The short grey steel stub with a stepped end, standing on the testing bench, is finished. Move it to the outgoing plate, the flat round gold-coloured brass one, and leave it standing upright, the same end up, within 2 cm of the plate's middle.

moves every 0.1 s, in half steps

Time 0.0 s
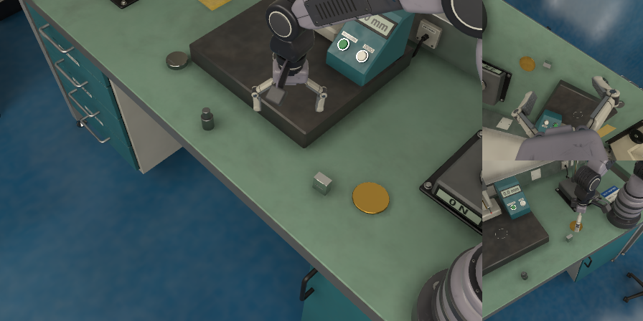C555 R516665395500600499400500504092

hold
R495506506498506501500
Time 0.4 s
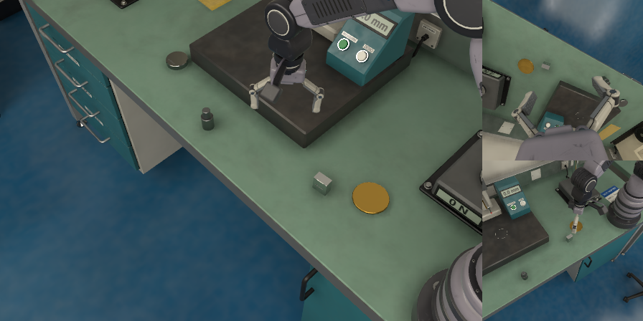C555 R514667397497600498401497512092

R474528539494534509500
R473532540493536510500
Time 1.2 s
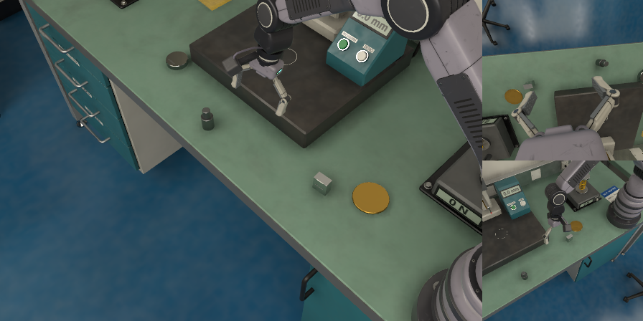C555 R502682416478597494424487563092

R471534544491536512500
R471536544491536512500
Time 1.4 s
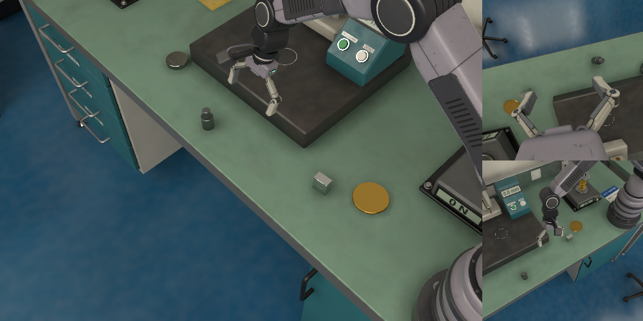C555 R499686421474596494433487573092

R471538544494536512500
R469538543494536512500
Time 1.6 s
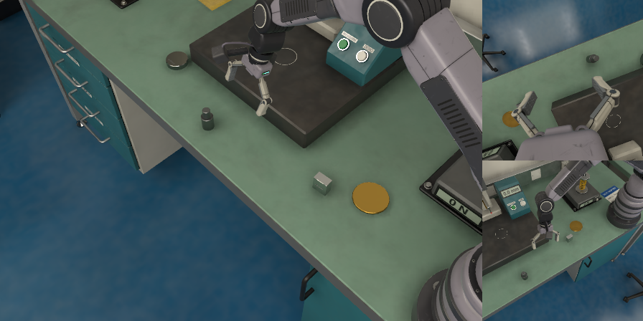C555 R495690425469595495444486582092

R469538543492534513500
R469540545491534514500
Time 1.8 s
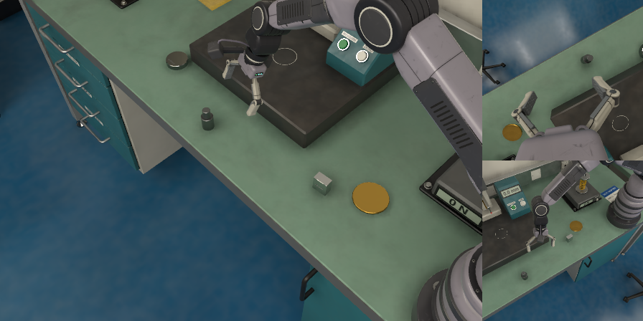C555 R492694430464593496456486589092

R469540545491536514500
R468542541491536514500
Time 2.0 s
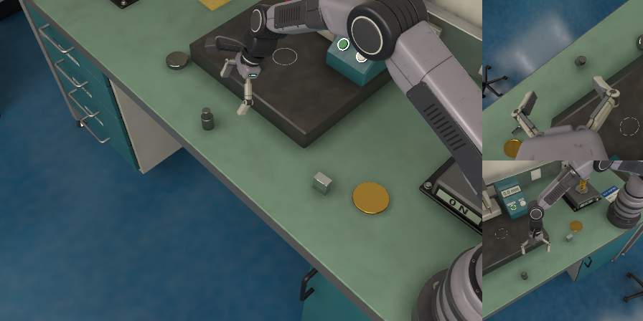C555 R489699435458591498469488594092

R467544539491534514500
R468546541489534516500
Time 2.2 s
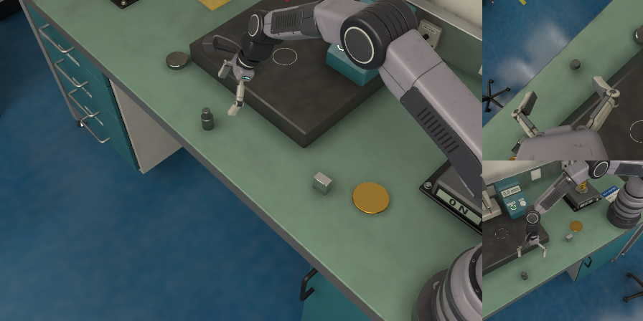C555 R485703439454589500482490598092

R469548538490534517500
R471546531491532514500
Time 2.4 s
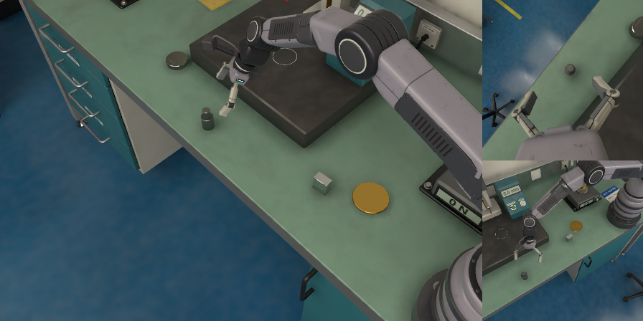C555 R482709443449586503495493600092

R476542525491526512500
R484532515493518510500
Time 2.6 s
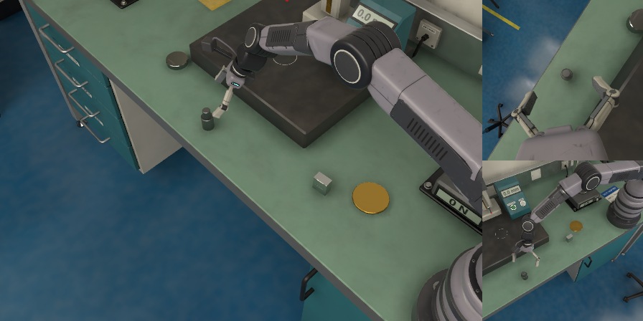C555 R479713445446584505504497600092

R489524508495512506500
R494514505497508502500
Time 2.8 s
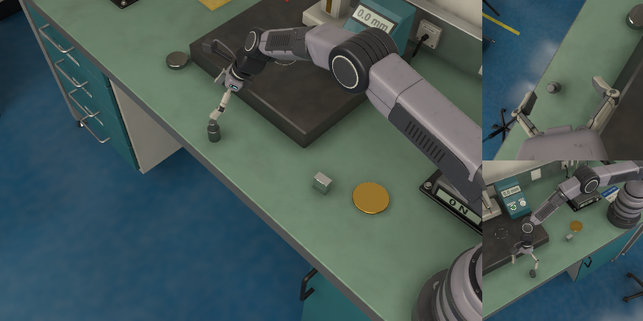C555 R478715446444583505508499600092

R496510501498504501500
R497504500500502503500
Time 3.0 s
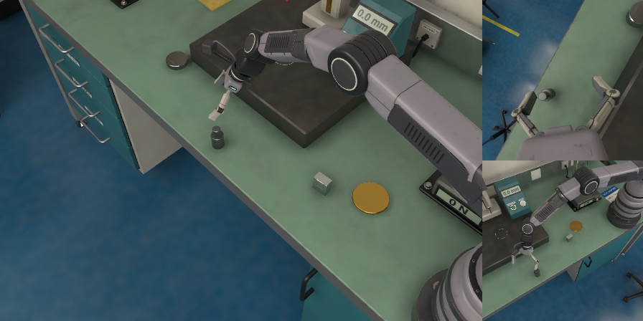C555 R478716446444583506509499600092

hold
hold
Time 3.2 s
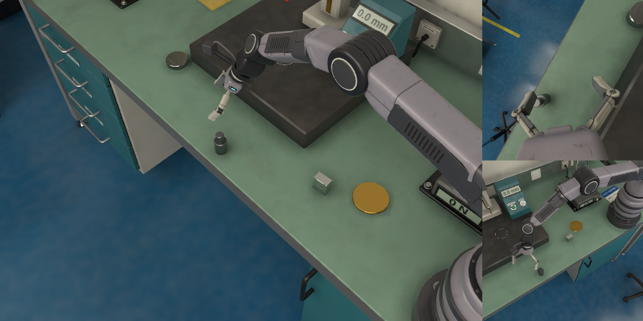C555 R478716446443582506510500600092

R502500496
R512498476498500501500
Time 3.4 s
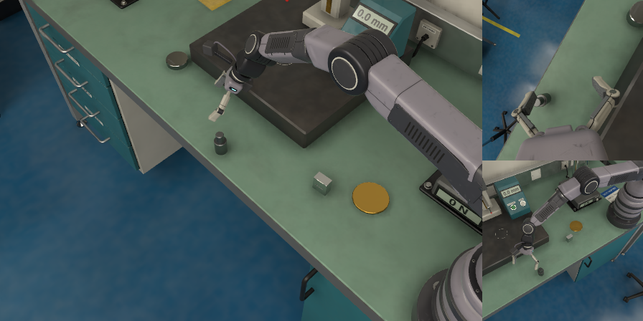C555 R478716445443582506510500600092

R522494456
R528494450
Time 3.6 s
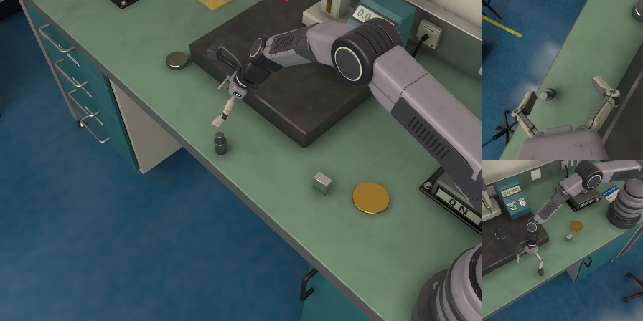C555 R480715441443582505510500600092

R524496452499500498500
R518500464
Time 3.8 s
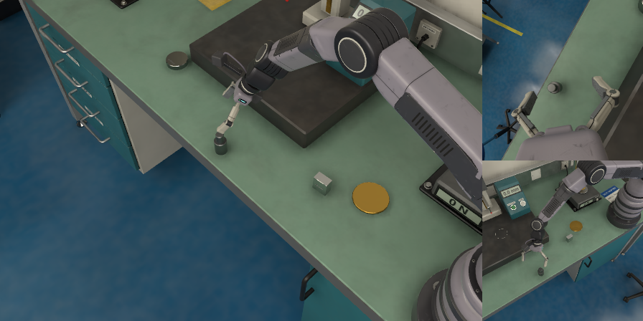C555 R484715435443582505510501599092

R511504474
R506506485502500499500
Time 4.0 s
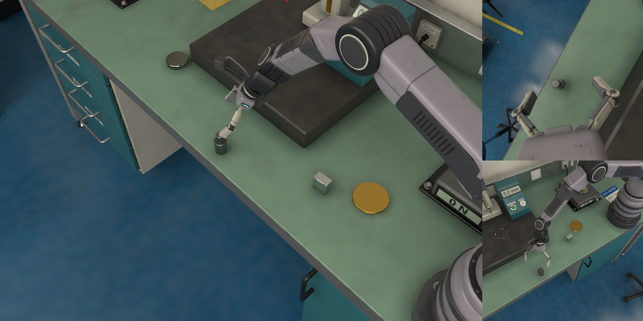C555 R485716433443582505510500599092

R501506492
hold
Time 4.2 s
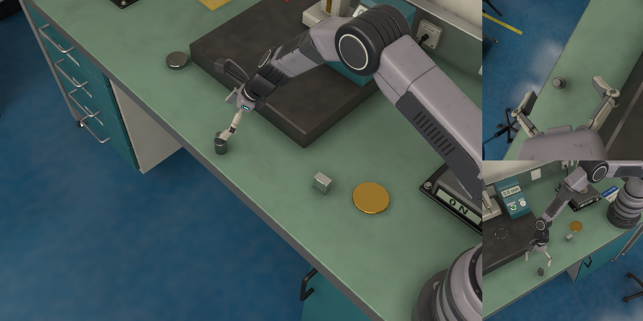C555 R485716432444582506510500599092

hold
hold
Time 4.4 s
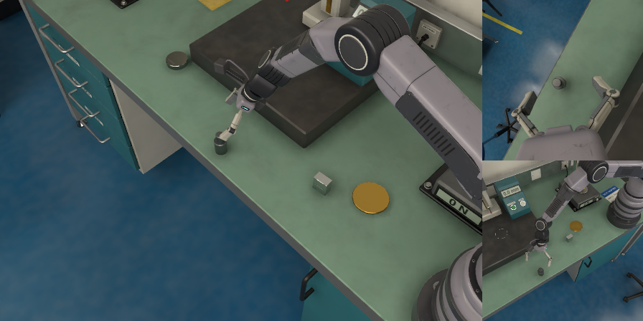C555 R485716432444582506510500600092

R496498498493494498500
R492496493486488491500
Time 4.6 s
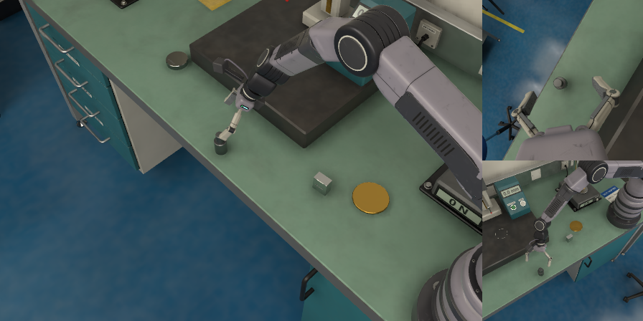C555 R484716432445583501507503600092

R490496490483486483500
R492498489485486476500
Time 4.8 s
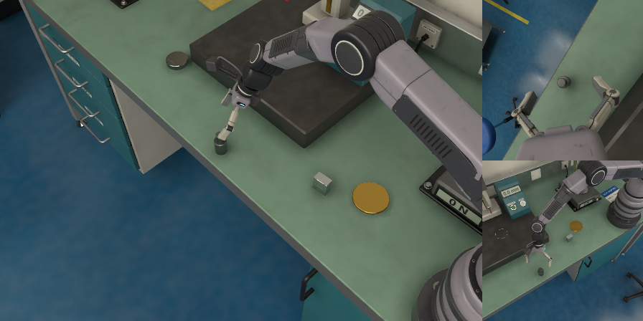C555 R483715431451587493502509600092

R493498490492488469500
R494498492497492465500
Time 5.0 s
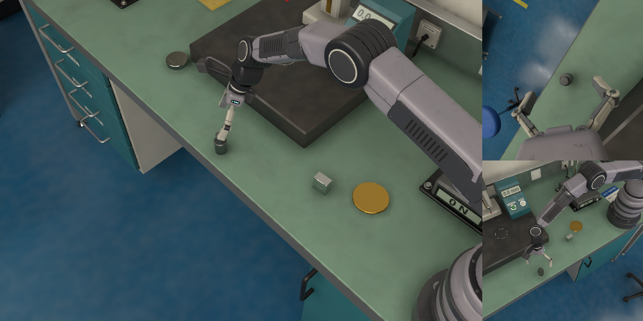C555 R482715430462592489499511599092

R492498493501496464500
R494500495505498464500
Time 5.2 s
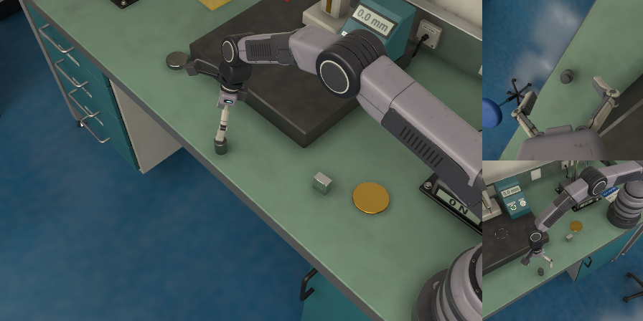C555 R482715429475596490499511599092

R495502494511502464500
R496508495513504468495
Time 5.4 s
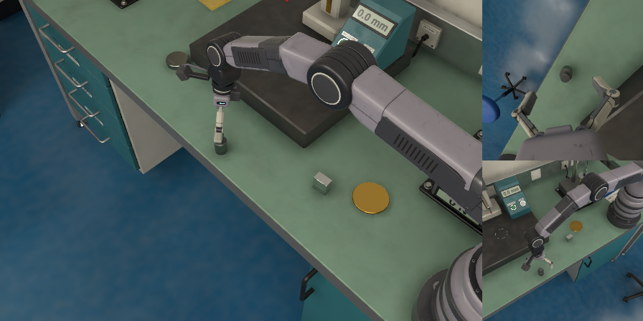C555 R481715428488599494501506600092

R498526497513504473500
R499542498511504482473
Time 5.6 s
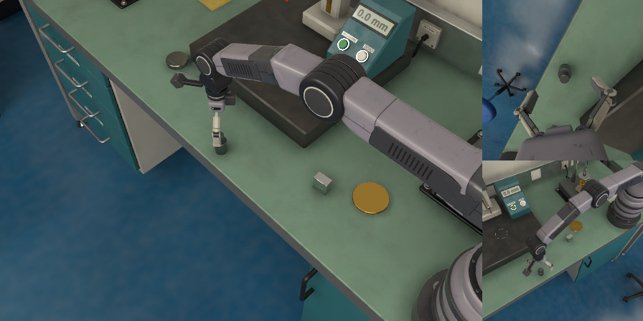C555 R481719428497600499503501600085

R500552500506504491500
R500552500500502497477
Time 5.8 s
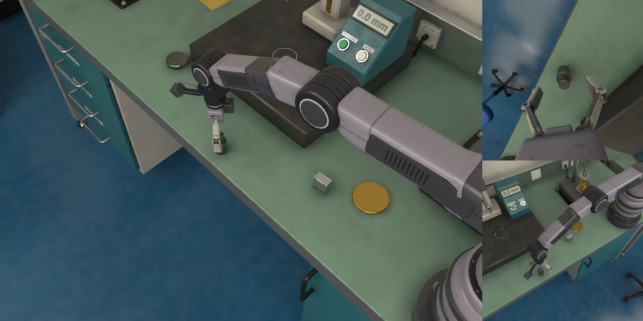C555 R481723428499600500504500600074

R500542500500500500500
R498530501501500502493
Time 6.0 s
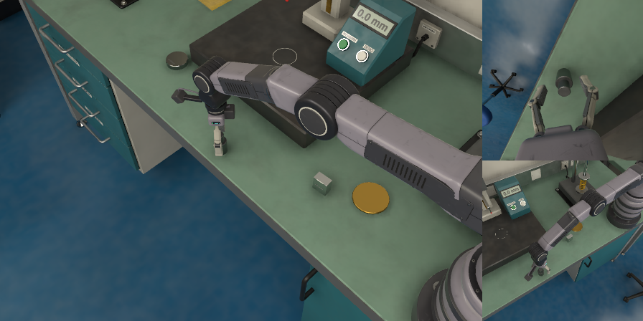C555 R481729428499600500505500600058

R498518501
R500512500
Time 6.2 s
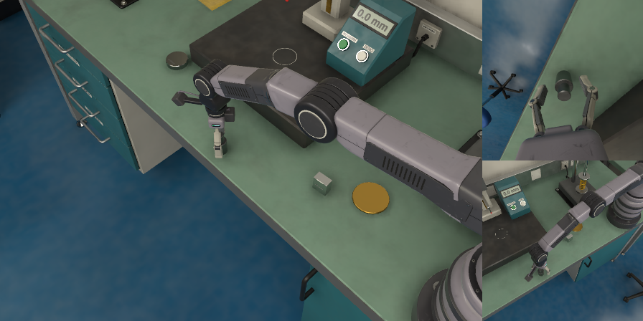C555 R481730428499600501505500600058

hold
hold
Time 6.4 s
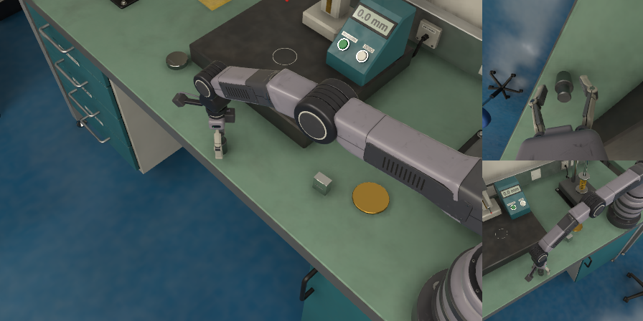C555 R481731428499600500505500600058

R500500500500500500461
hold
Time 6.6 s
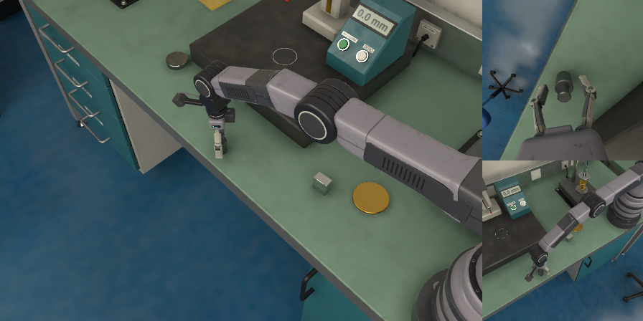C555 R481731428499600500505500600051

hold
hold
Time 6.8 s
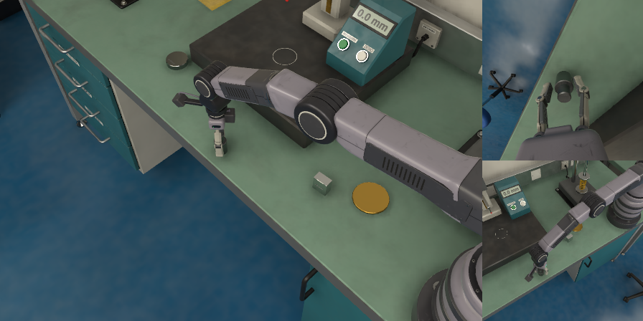C555 R481731428499600500505500600035

hold
hold
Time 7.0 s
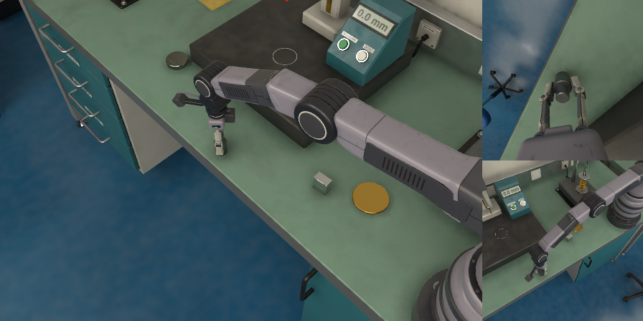C555 R481731428499600501505500600029

hold
hold
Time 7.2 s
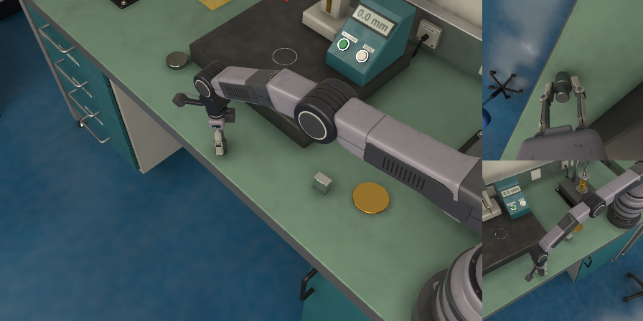C555 R481731428499600501505500600029

R500498500
R500490500
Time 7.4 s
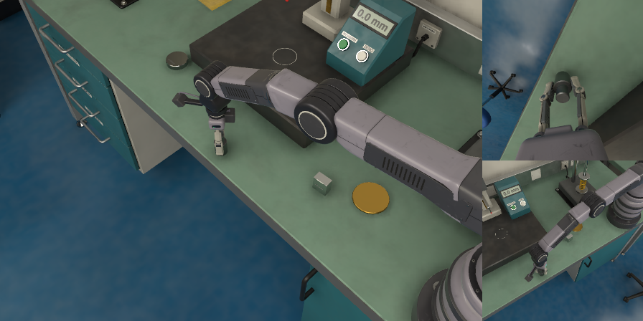C555 R481731428499600500505500600029

R500478500
R501460502
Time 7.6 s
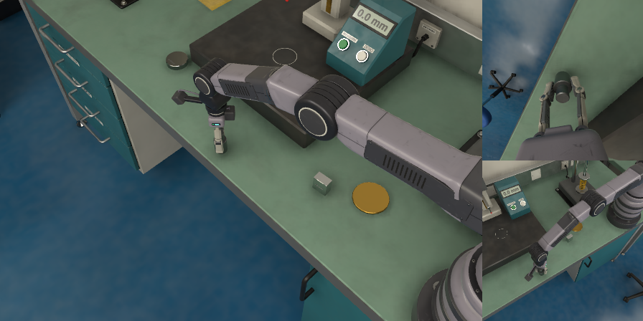C555 R481728428499600500505500600029

R504450499
R506454498
